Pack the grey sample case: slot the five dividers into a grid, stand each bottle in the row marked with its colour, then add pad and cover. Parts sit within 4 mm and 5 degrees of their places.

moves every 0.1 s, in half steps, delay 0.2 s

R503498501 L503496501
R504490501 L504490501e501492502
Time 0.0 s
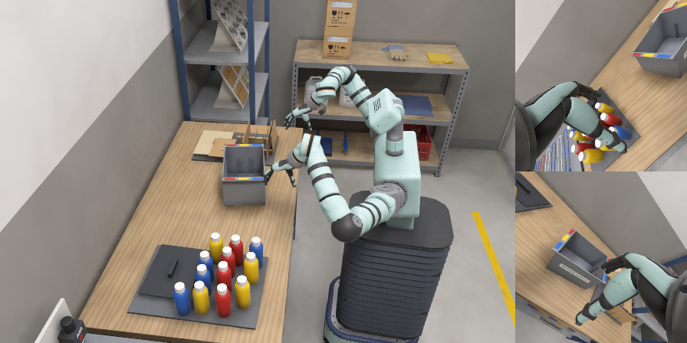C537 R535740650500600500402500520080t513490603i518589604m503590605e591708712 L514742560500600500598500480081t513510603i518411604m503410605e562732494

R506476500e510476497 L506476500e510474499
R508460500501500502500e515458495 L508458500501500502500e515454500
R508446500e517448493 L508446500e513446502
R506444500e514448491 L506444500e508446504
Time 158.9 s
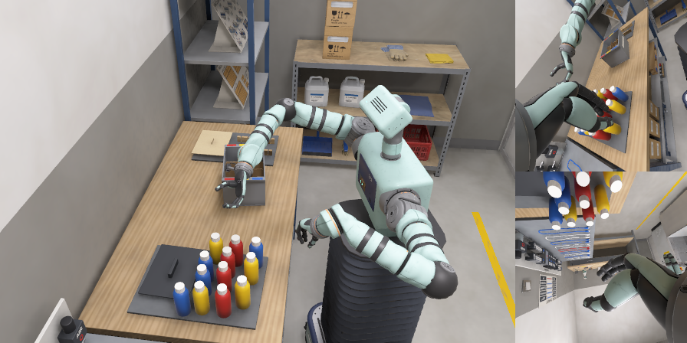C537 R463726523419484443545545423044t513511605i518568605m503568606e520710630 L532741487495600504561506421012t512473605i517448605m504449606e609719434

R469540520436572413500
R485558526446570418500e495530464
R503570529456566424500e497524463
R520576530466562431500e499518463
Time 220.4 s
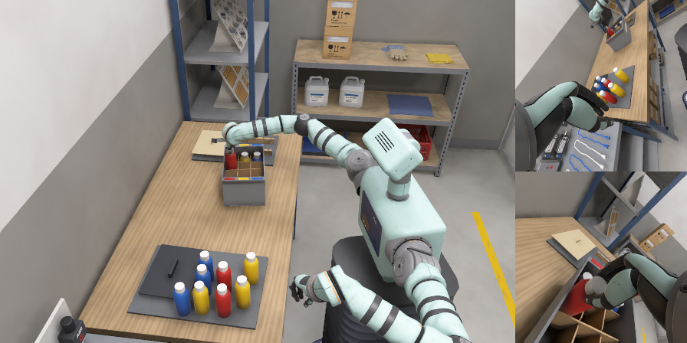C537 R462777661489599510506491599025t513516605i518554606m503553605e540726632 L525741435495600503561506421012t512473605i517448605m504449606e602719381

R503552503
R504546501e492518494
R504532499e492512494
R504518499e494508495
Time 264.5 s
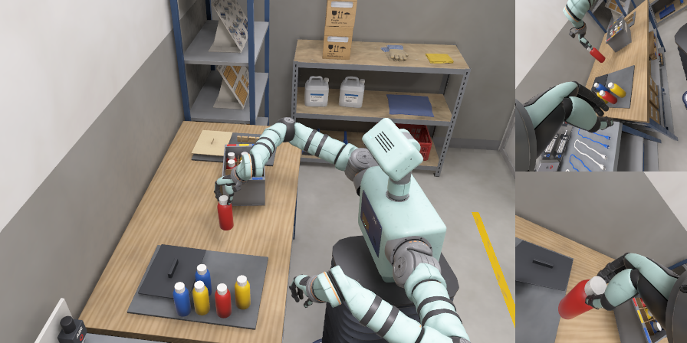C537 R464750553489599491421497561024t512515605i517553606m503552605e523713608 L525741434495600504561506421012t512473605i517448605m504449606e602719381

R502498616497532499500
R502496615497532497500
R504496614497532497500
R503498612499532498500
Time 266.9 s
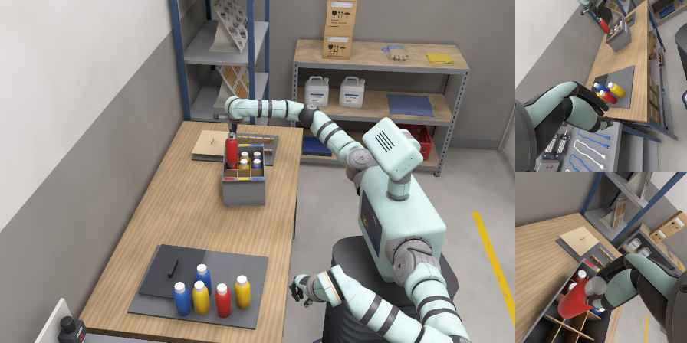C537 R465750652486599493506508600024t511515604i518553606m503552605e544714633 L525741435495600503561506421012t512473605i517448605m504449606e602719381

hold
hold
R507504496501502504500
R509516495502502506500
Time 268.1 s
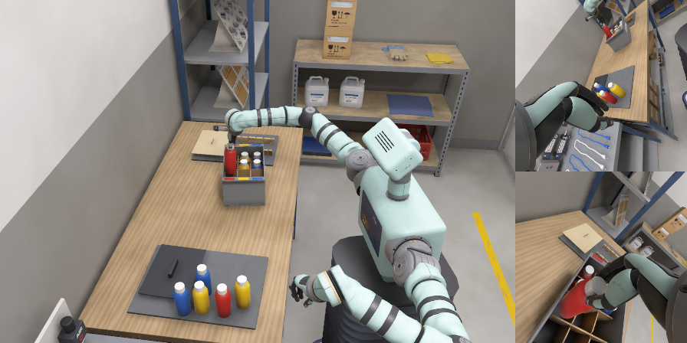C537 R463764651483598494506507600024t511515604i518553606m503552605e544719634 L525741435495600504561506421012t512473605i517448605m504449606e602719381

R504504507
R504498513
R503500510t503519496m501496499
R503508501
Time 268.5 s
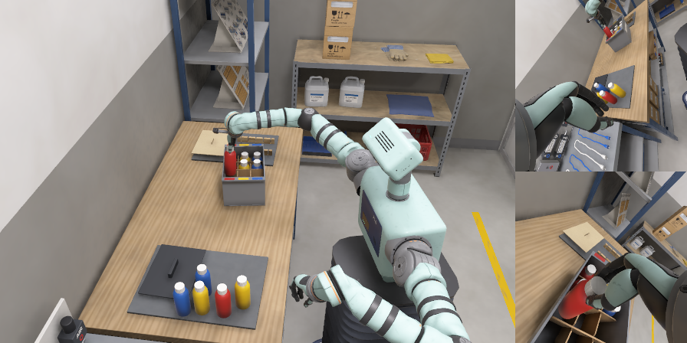C537 R463766653483598494506507600024t511515604i518553606m503552605e544720634 L526741435495600503561506421012t512473605i517448605m504449606e602719381

R503518489508500498500
R501530477515500495500
R500540473519500494500
R501548475517500495500
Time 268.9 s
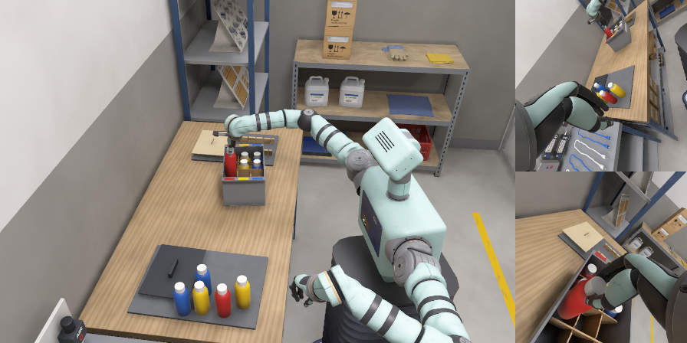C537 R463772651486599501506500600024t511515605i518553606m504553606e543721633 L526741435495600503561506421012t512473605i517448605m504449606e602719381

R501554483511500496500
R501558491505500496500
R503554497
R504546499
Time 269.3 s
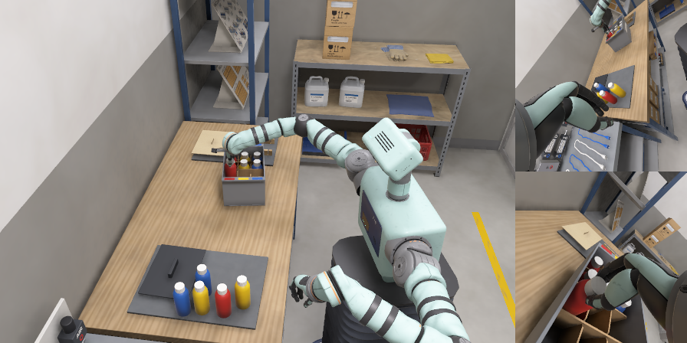C537 R462784648489599509506492599024t512515605i518553606m504553606e539727631 L525741434495600504561506421012t512473605i517448605m504449606e602719381

R502534499
R502520499
R504506499
R504498499
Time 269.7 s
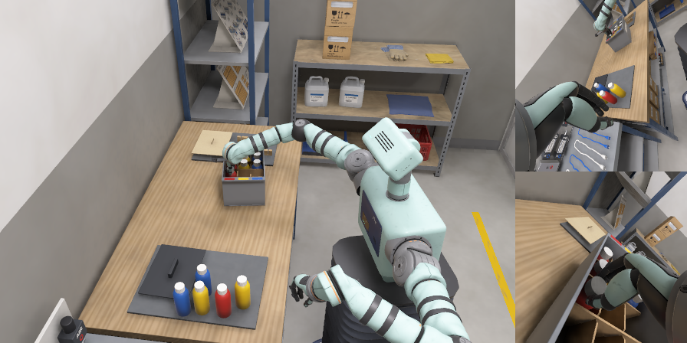C537 R462793648489599509506492599024t512515605i518553606m504553606e538731630 L525741435495600503561506421012t512473605i517448605m504449606e602719381

hold
Rt504519496
hold
hold
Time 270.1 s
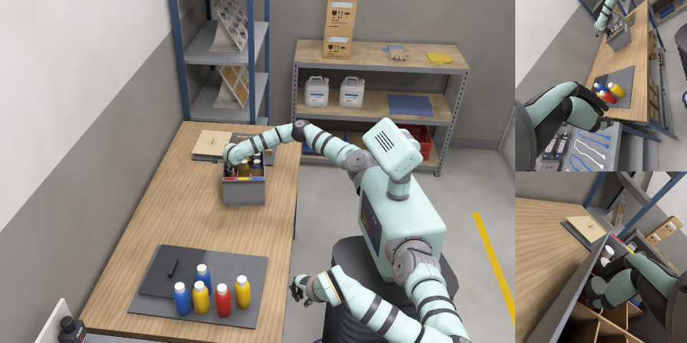C537 R462793648489599509506492600024t512515605i518553606m504552606e538731630 L526741435495600503561506421012t512473605i517448605m504449606e602719381

R502496499t501510498i499493498m500498499
Rt499500500i500499500m500501500
Rt499499500i500501500
Rt499499500i500501500m500502500
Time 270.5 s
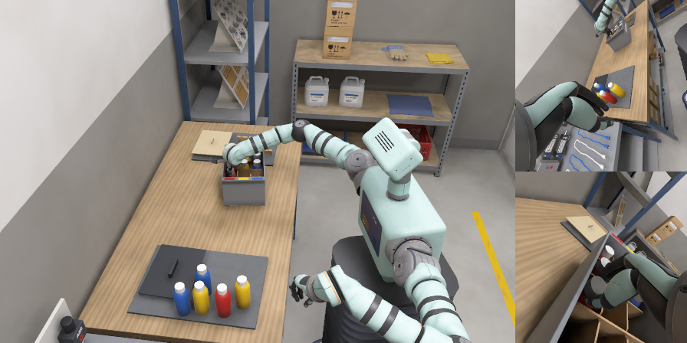C537 R462793648489599509506492599026t513514605i518554606m504553606e538731630 L525741435495600503561506421012t512473605i517448605m504449606e602719381

Rt500499500i500502500m500503500
Rt500498500i500503500m500503500
Rt500497500i500509499m500508500
Rt500500499i500507499
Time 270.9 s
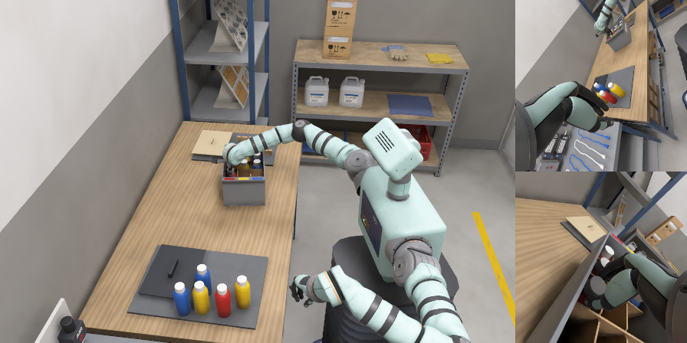C537 R462793648489599509506492599032t512512605i518557606m504556606e538731630 L526741434495600504561506421012t512473605i517448605m504449606e602719381

Rt500503500i500504499
Rt500505500
hold
hold
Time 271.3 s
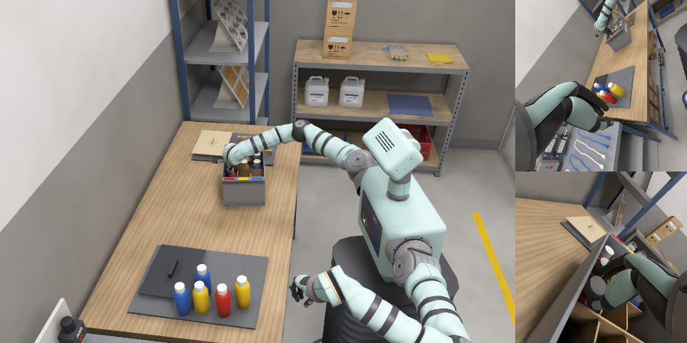C537 R462793648489599509506492599036t512514604i518563605m504562606e538731630 L526741434495600504561506421012t512473605i517448605m504449606e602719381

Rt500502500
hold
R503498501t501502500
hold
hold
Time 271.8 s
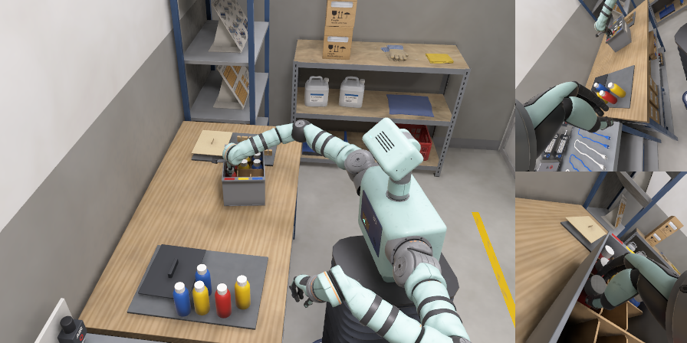C537 R462793648489599509506492600033t513516605i518562605m504563606e538731630 L526741434495600504561506421012t512473605i517448605m504449606e602719381

R503478501
R503458501
R502440499
R503426497500498500500t500498499i500502500m500502499
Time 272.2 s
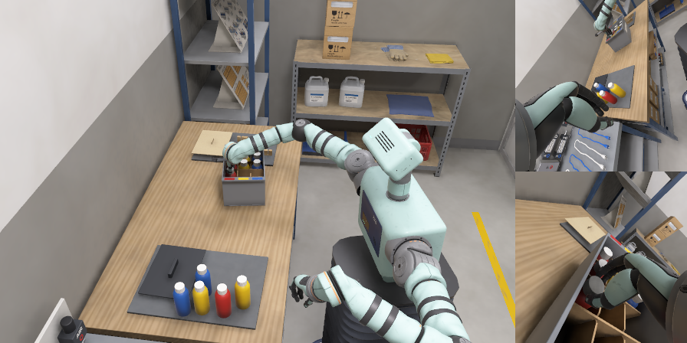C537 R462789648489599508506492600033t513517605i518562605m504563606e538729631 L525741435495600504561506421012t512473605i517448605m504449606e602719381

R507422481502494499500t500494500i500505500m500505500
R507428460502488499500
R510454430499480498500
R512484404499472496500m500501500
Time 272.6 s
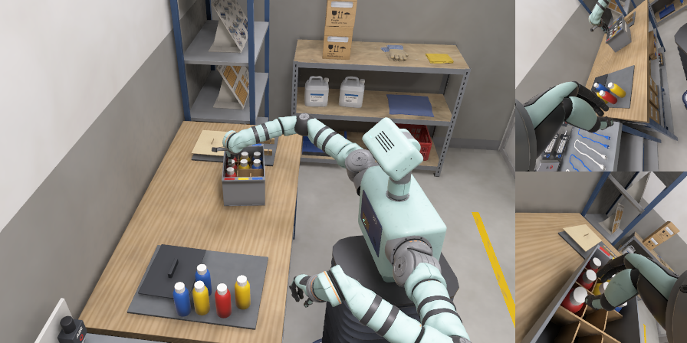C537 R463772642488599509499491600042t513512605i518567605m504567606e541723632 L526741435495600503561506421012t512473605i517448605m504449606e602719381

R514496395501468496500
R515498393501468496500
R515498393499468496500
R515500393499466496500
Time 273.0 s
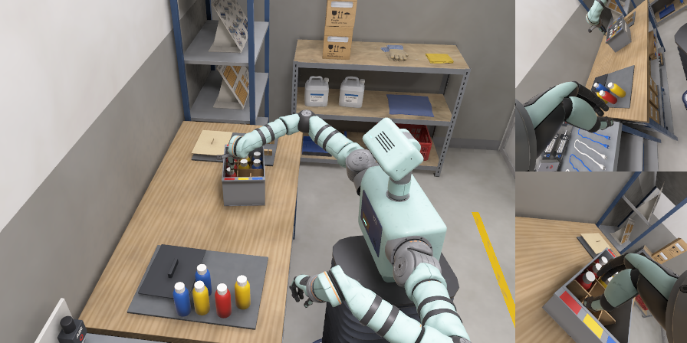C537 R465772622489599507478491597043t513511605i518567605m504567606e541721631 L526741434495600504561506421012t512473605i517448605m504449606e602719381

R515500391499466496500
R515498391499468496500
R515498391499468496500
R515498393499468496500
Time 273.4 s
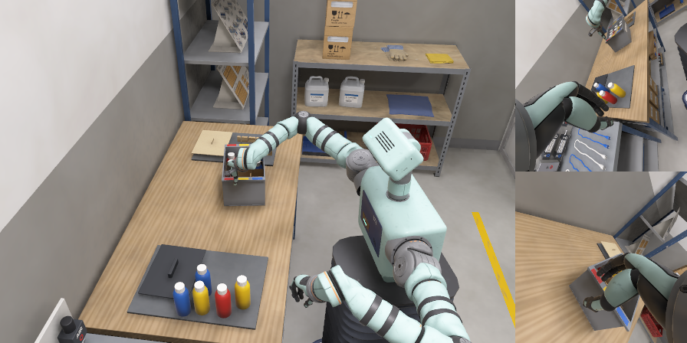C537 R469772595490599504452491587043t513511605i518567605m504567606e536721628 L526741434495600503561506421012t512473605i517448605m504449606e602719381

R515498393499466496500
R514498395499466496500
R514498395499468496500
R516498395501468496500
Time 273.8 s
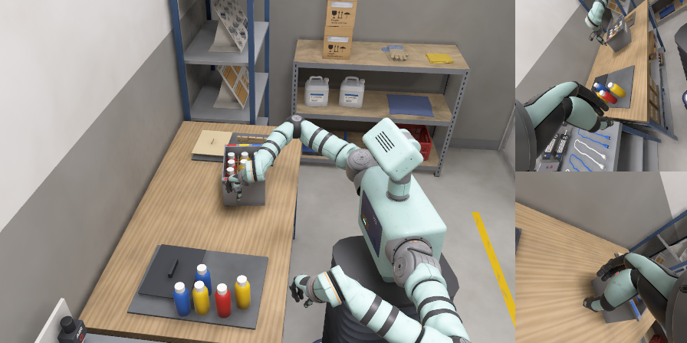C537 R471772572492600502432493573043t513511605i518567605m504567606e529721620 L526741434495600504561506421012t512473605i517448605m504449606e602719381

R516498395499468496500
R514498395499468496500
R514496395499466498500
R516496397499466498500
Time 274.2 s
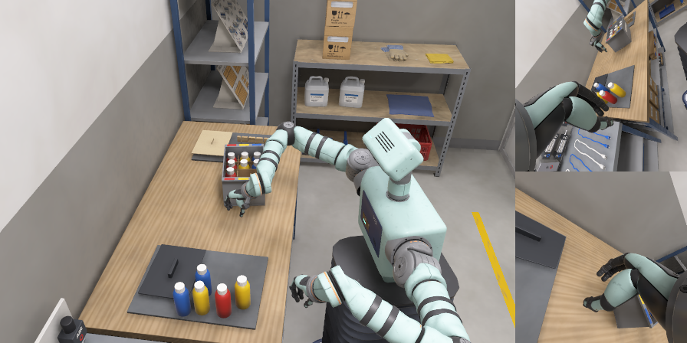C537 R474772548495600502416495554043t513511605i518567605m504567606e520722608 L526741434495600504561506421012t512473605i517448605m504449606e602719381

R516496397499468496500
R514498395499468496500
R514498395499468496500
R514498397499468498500
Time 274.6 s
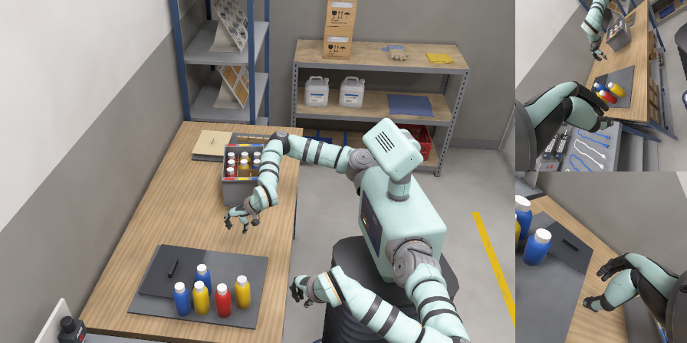C537 R477772524497600501405497531043t513511605i518567605m504567606e514724593 L526741434495600504561506421012t512473605i517448605m504449606e602719381

R516498397497466499500
R514500397497466499500
R513518408499470498500e496540432
R512538423499476498500
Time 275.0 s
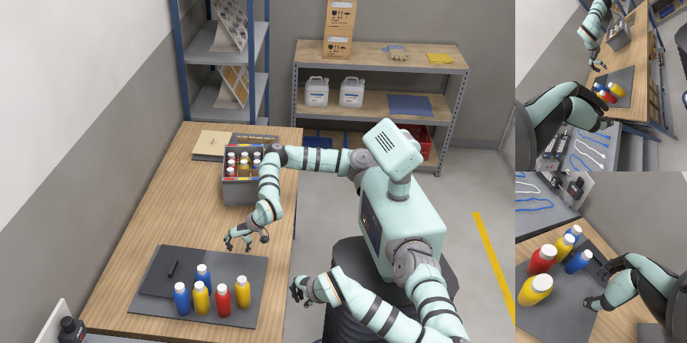C537 R480773501499600501400499507043t513511605i518567605m504567606e511728576 L526741434495600504561506421012t512473605i517448605m504449606e602719381

R507546454497484499500
R503542482
R502524499
hold
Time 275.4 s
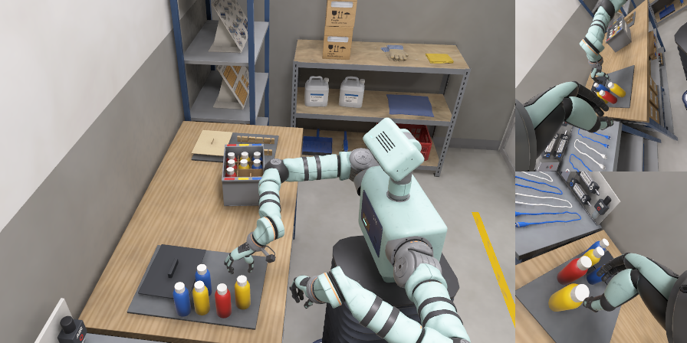C537 R481782492500600501400500497043t513511605i518567605m504567606e511736568 L526741434495600504561506421012t512473605i517448605m504449606e602719381

hold
hold
hold
hold
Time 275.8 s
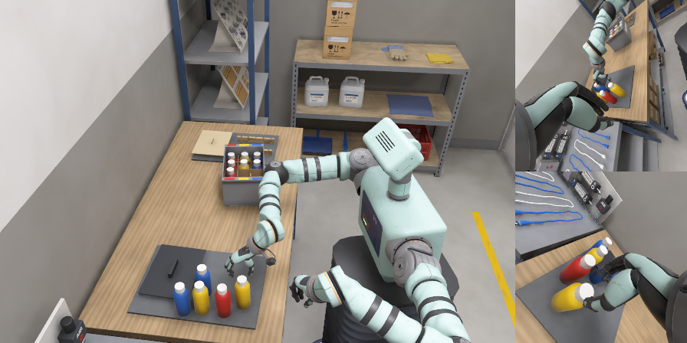C537 R481782492500600500400500497043t513511605i518567605m504567606e511737568 L526741434495600504561506421012t512473605i517448605m504449606e602719381

R501498504
R502498506
hold
hold
hold
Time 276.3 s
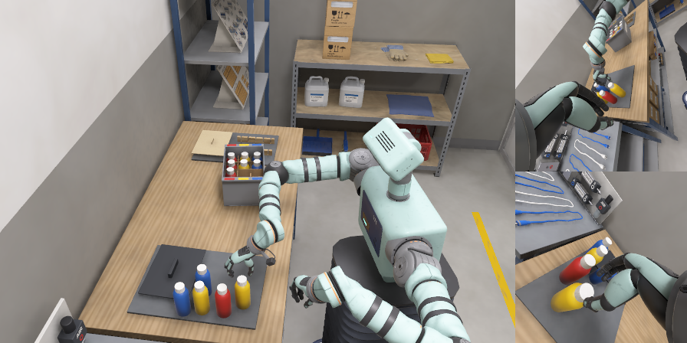C537 R481783492500600500400500498043t513511605i518567605m504567606e511737568 L526741434495600504561506421012t512473605i517448605m504449606e602719381

R501508502
R501522502
R501528504
R501528504
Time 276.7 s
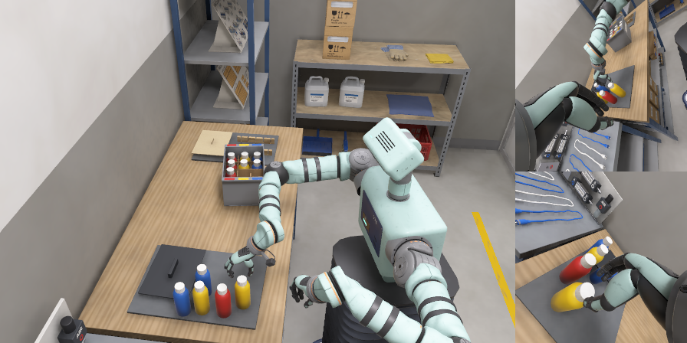C537 R480785492500600500400500497043t513511605i518567605m504567606e511739568 L526741434495600504561506421012t512473605i517448605m504449606e602719381

R503528503
R503524501
R503512501
hold
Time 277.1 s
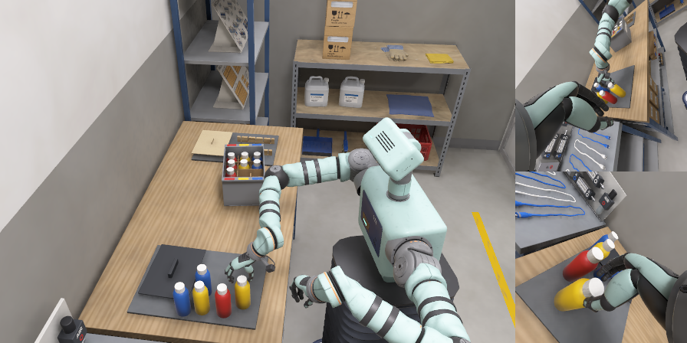C537 R480792492500600500400500498043t513511605i518567605m504567606e512743568 L526741434495600504561506421012t512473605i517448605m504449606e602719381

hold
Rt500503500i500497500m500497500
Rt500506500i500495500m500494500
hold
Rt500505500i500495500m500494500
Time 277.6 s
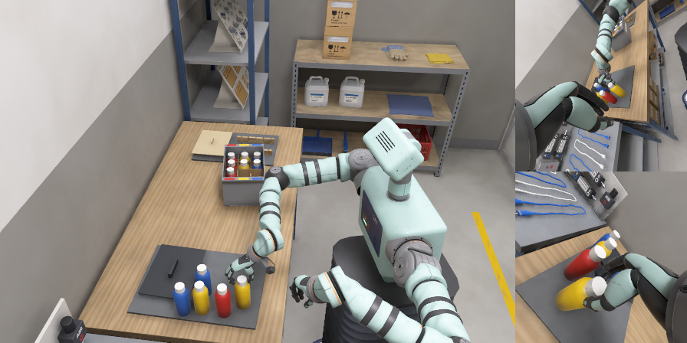C537 R480792492500600500400500497039t513513605i518565605m504565606e512743568 L526741434495600504561506421012t512473605i517448605m504449606e602719381

Rt500499500i500495500m500494500
Ri500495500m500494500
Ri500495500m500494500
Ri500495500m500494500
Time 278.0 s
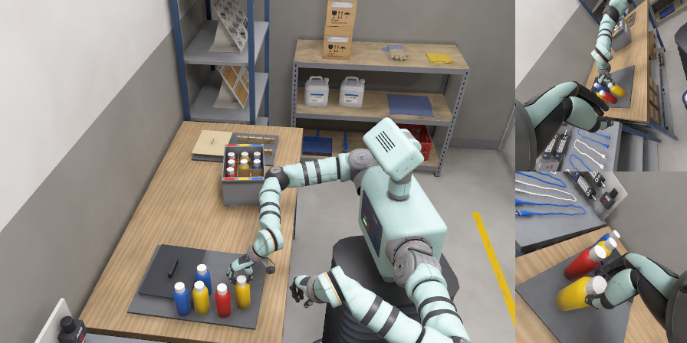C537 R480792492500600500400500497030t513514605i518558605m504556606e512743568 L526741434495600504561506421012t512473605i517448605m504449606e602719381

Ri500495500m500494500
Ri500495500m500499499
Rt500506499i500499499m500499499
Rt500513498i499496498m500497498
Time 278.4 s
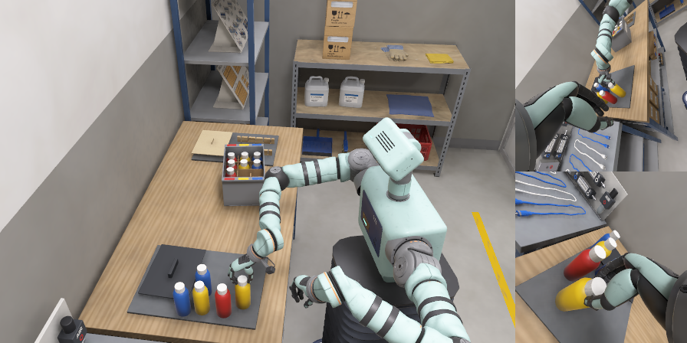C537 R480792492500600500400500498027t513513605i518554606m504552606e512743568 L526741434495600504561506421012t512473605i517448605m504449606e602719381

Rt501519496i499492497m500495498
Rt501515497
Rm500494498
hold
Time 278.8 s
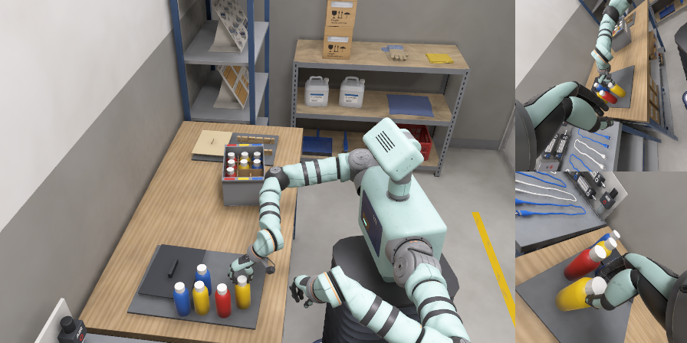C537 R480792492500600500400500497024t513516604i518554605m504553605e512743568 L526741434495600504561506421012t512473605i517448605m504449606e602719381

hold
R501480502
R501458502
R503434503
R503414503t501516497i500490497m500493498
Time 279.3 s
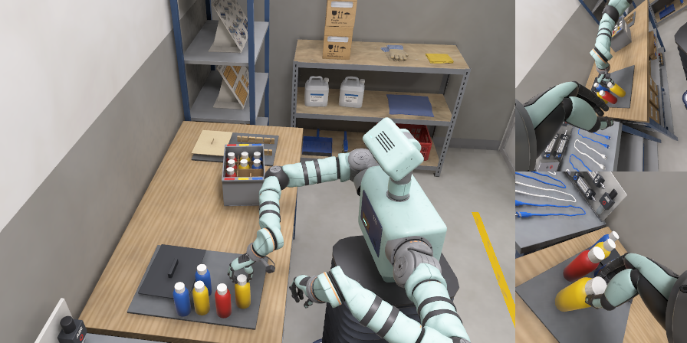C537 R480789492500600500400500497024t513516604i518554605m503553605e511741568 L525741434495600504561506421012t512473605i517448605m504449606e602719381

R501398504t501517496i500489497m500493497
R502392506
R501390518500502500500
R503396537500506500500
